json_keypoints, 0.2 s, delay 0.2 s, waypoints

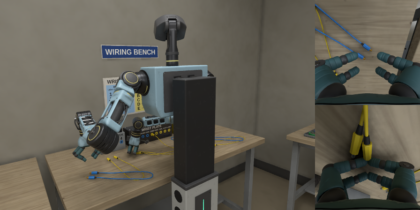R 387 81 -5, 13 17 -98, -78 63 0, 0, tips 19 -8 106, 19 8 106, -19 6 108, -19 -6 108. L 245 392 103, -8 0 -100, 0 100 0, 34, tips 19 25 110, 19 -25 110, -19 -25 110, -19 25 109. Base. Camera -791 663 574, 81 -55 -19, -56 -83 -3
{"right": {"points": [370.5, 60.6, 112.0, 394.5, 74.7, -5.2, 378.9, 87.3, -5.2], "thumb": [18.5, -7.7, 106.5], "index": [18.6, 7.9, 106.4], "middle": [-18.6, 6.1, 107.8], "ring": [-18.6, -6.1, 108.2]}, "left": {"points": [254.6, 392.6, 222.4, 244.7, 419.4, 102.7, 244.7, 365.1, 102.8], "thumb": [18.6, 25.3, 109.6], "index": [18.6, -25.1, 109.5], "middle": [-18.6, -25.2, 109.5], "ring": [-18.6, 25.1, 109.5]}, "base": [0.0, 0.0, 0.000]}

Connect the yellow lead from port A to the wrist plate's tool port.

{"right": {"points": [364.0, 90.4, 110.4, 383.2, 110.8, -6.7, 364.7, 118.3, -6.7], "thumb": [18.5, -7.0, 106.9], "index": [18.6, 6.6, 106.9], "middle": [-18.6, 3.2, 105.8], "ring": [-18.6, -2.9, 106.1]}, "left": {"points": [255.0, 392.6, 222.2, 245.1, 419.5, 102.6, 245.1, 365.3, 102.7], "thumb": [18.6, 25.0, 110.3], "index": [18.6, -25.2, 109.6], "middle": [-18.6, -25.2, 109.6], "ring": [-18.6, 25.3, 109.6]}, "base": [0.0, 0.0, 0.001]}
